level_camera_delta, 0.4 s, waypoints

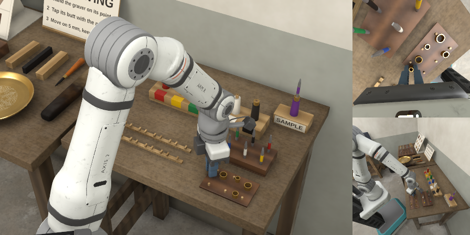R 81 1017 911, 0 100 0, 27 0 -96, 11. Base. Camera 1039, 0 68 74, 100 1 0

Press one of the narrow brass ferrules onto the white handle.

R505444513500494500489 B500500500
